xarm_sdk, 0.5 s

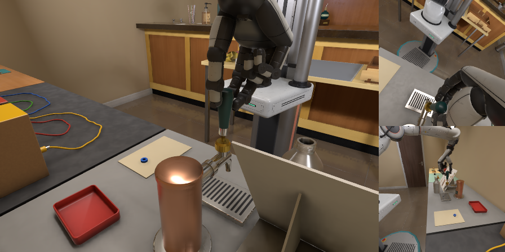R 579 350 264, 31 2 -95, -95 -6 -31, 26, tips 21 40 177, 34 88 178, 9 87 179, -14 57 93, -30 55 84. Base. Camera 888 642 415, -54 -71 -45, -79 61 -2
arm.set_servo_cartesian([579.2, 349.8, 264.2, -162.2, 0.1, -86.5])
arm.set_gripper_position(165)
arm.move_thumb(21.2, 39.7, 176.8)
arm.move_index(33.8, 88.0, 178.0)
arm.move_middle(9.2, 86.9, 178.5)
arm.move_ring(-14.3, 57.1, 93.4)
arm.move_little(-30.4, 55.3, 84.3)
base.move(0.0, 0.0, 0.0)

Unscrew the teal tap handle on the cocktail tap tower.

arm.set_servo_cartesian([580.5, 347.5, 263.9, -161.9, -0.1, -54.5])
arm.set_gripper_position(45)
arm.move_thumb(24.4, 73.2, 165.6)
arm.move_index(31.6, 72.6, 172.5)
arm.move_middle(7.7, 70.9, 170.7)
arm.move_ring(-14.3, 57.1, 89.4)
arm.move_little(-29.2, 56.4, 79.7)
base.move(-0.1, -0.1, 0.0)
